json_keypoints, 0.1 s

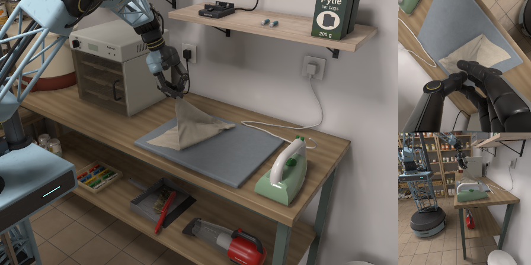R 161 706 1071, 26 24 -93, -68 -64 -36, 0, tips 0 -5 174, 30 -8 173, 0 15 180, -30 -8 173. Camera 965 -274 1631, -51 70 -50, 81 59 0
{"arm": {"points": [129.5, 676.6, 1183.4, 167.3, 712.2, 1074.7, 153.7, 699.4, 1067.6], "thumb": [0.0, -5.4, 174.5], "index": [30.3, -8.0, 173.2], "middle": [0.0, 14.7, 180.4], "ring": [-30.3, -7.8, 173.2]}}

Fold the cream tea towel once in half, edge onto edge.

{"arm": {"points": [136.9, 655.3, 1177.3, 169.7, 694.4, 1068.2, 157.6, 680.1, 1061.3], "thumb": [0.0, 11.5, 164.9], "index": [30.3, -8.6, 173.0], "middle": [0.0, -3.8, 173.4], "ring": [-30.3, -8.1, 173.0]}}
